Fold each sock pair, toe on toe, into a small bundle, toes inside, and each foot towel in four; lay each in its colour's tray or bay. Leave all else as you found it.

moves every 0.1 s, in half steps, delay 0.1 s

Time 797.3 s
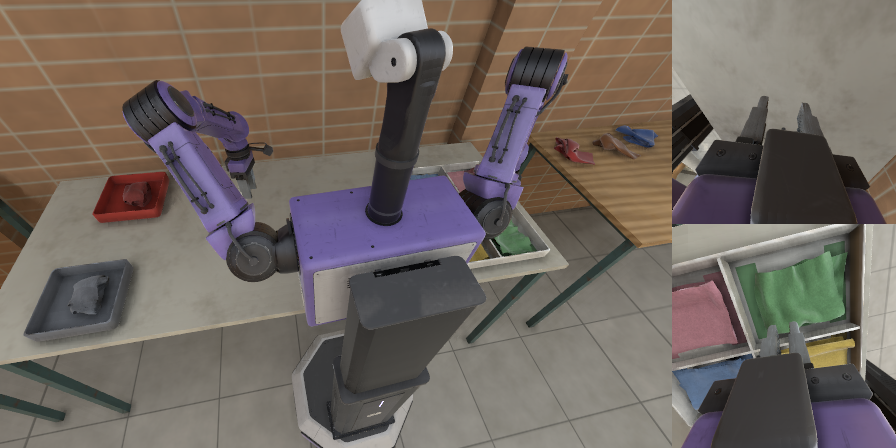C550 R648694437525597492516488402017e599572410 L434685436509598484510516598044e424581378

R502474495473498509500e459522536
R496482502482498509500e472518527
R496490502e485510515
Re494504507
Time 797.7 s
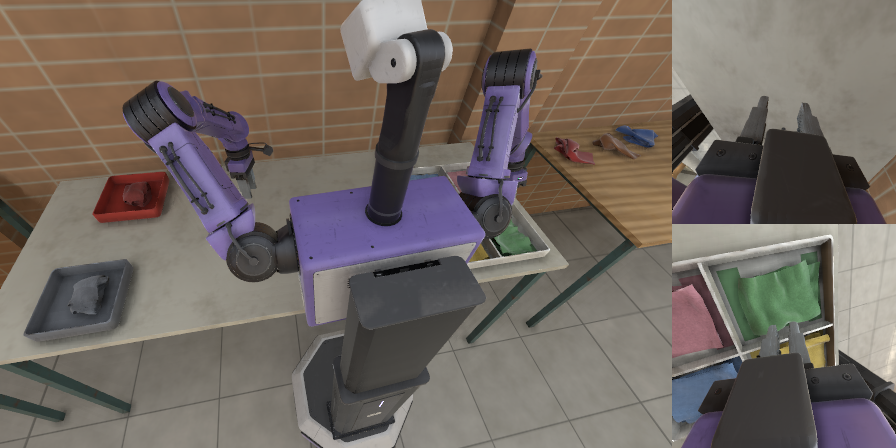C550 R649688436520595474517471406017e590576417 L434685436509598484510516598044e424581377

hold
hold
hold
R500506489502500504504
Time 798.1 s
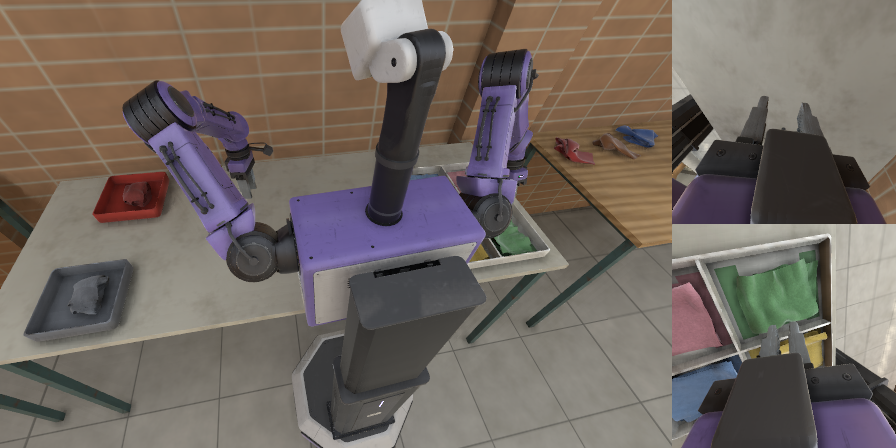C550 R649688436520594474517470406017e590576417 L434685436509598484510516598044e424581378

R499514477503500507508
R498520464504500509500
R500524457504500509503
R498524453501502508500
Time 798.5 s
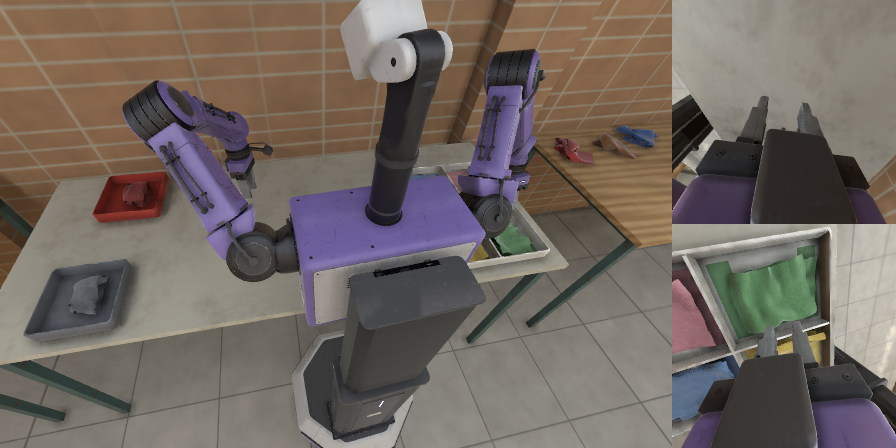C550 R649691431515596475518473406028e594575415 L434685436509598483510516598044e424581378

R496526454501502508504
R495526457502502510500
R499526460504500509500
R499528461505500507500
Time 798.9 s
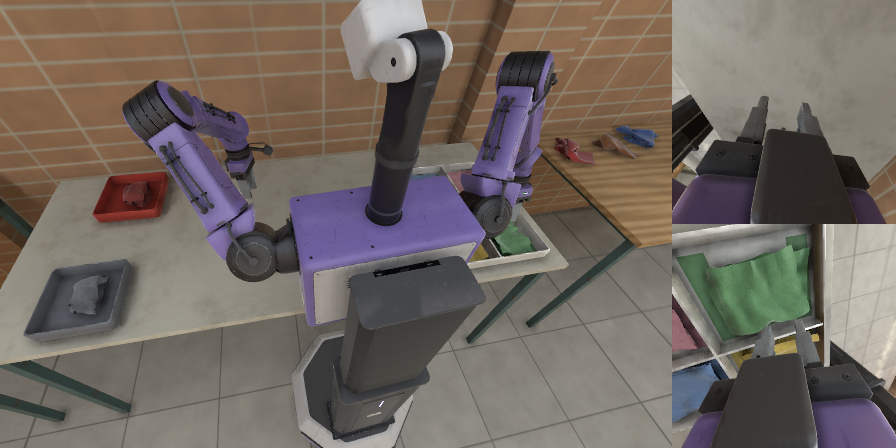C550 R649695424510597476519475405032e598575414 L434685436509598483510516598044e424581378

R498530464505500507504
R500532463506500504500
R501534465506500504500
R502534467506500504500
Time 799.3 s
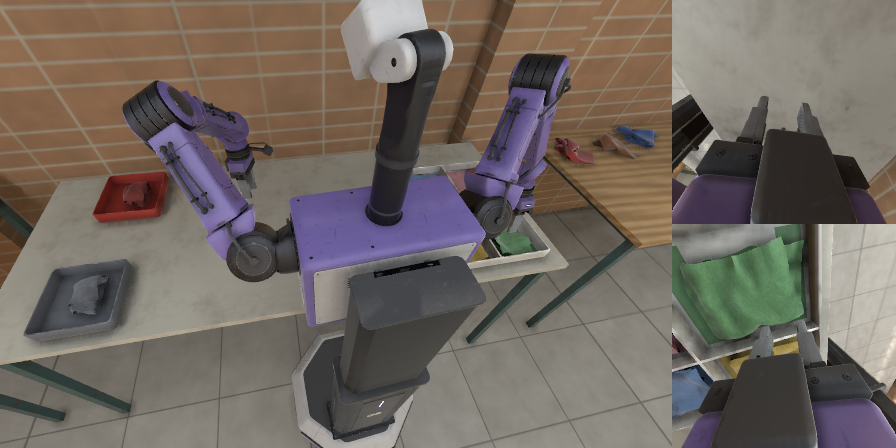C550 R649701417507598479520479404036e605575411 L434685436509598483510516598044e424581378

R503534471507500506504
R502528473507502506500
R501522476
R500512485503500503500
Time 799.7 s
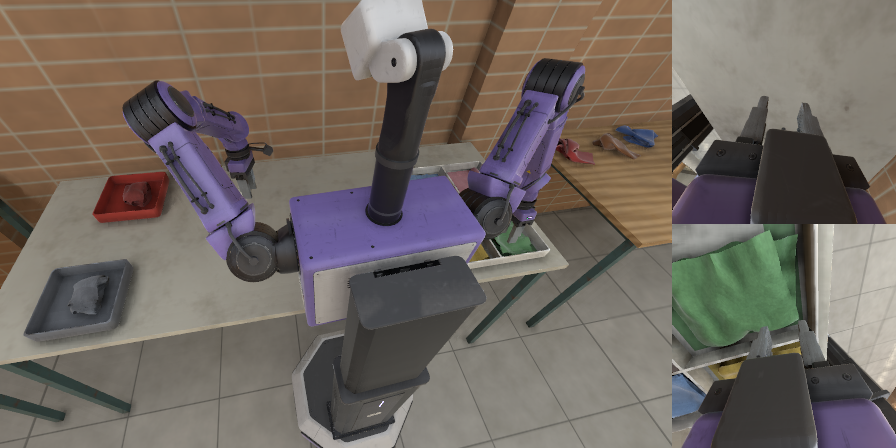C550 R649706412503599483520483404040e612577409 L434685436509598483510516598044e424581378

hold
hold
hold
R515500505
R531500511500500500505
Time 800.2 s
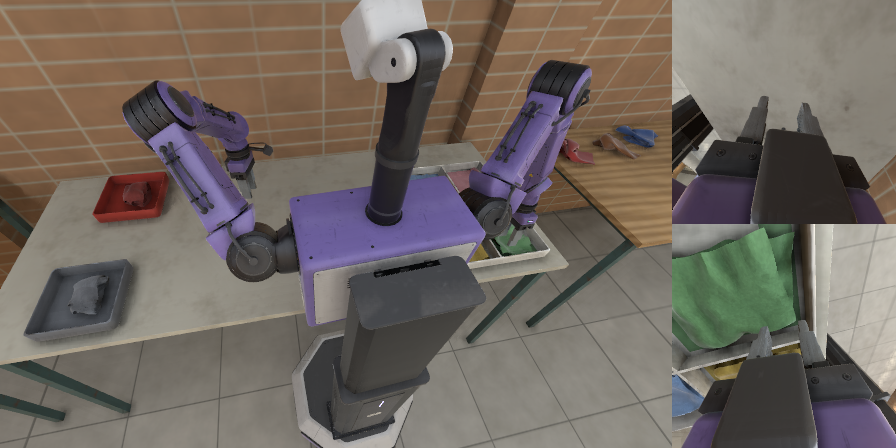C550 R649707411502599484520484403040e614577408 L434685436509598483510516598044e424581378

R548500517
R559500521
R566500523
R569498526
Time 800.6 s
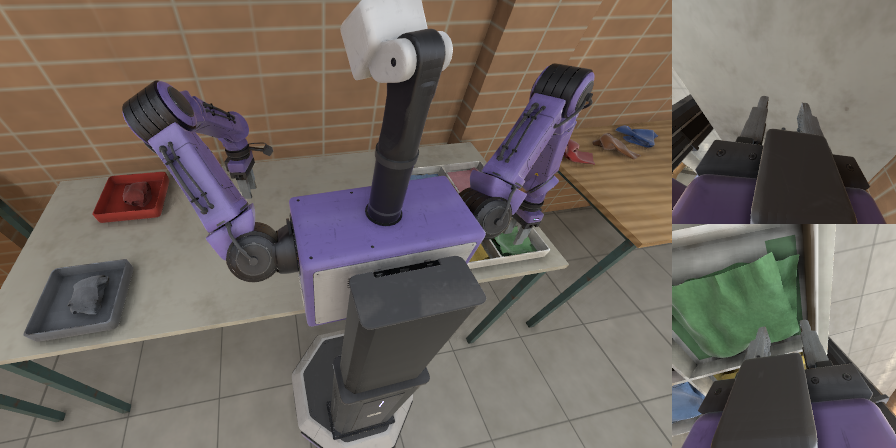C550 R657707414502599484520484403045e619581408 L434685436509598484510516598044e424581378

R567496526
R562496524500500500503
R553496519
R541498516499500498496
